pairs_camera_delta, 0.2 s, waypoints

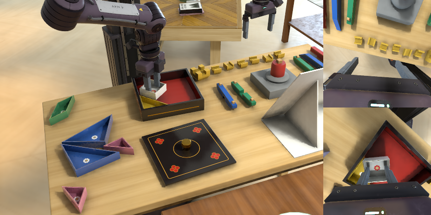R -31 -73 1301, 6 80 59, 55 -52 65, 43. L 384 -304 1458, 6 80 60, -90 31 -32, 110. Base. Camera 1557, -7 -80 -60

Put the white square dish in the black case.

R: position x=-1 y=+8 z=+6 rotation rx=+0.0 ry=+0.1 rz=-0.2 grip=+5 | L: position x=+0 y=+0 z=+0 rotation rx=+0.0 ry=+0.0 rz=-0.1 | base forward=+0 left=+0 turn_left=+0.0
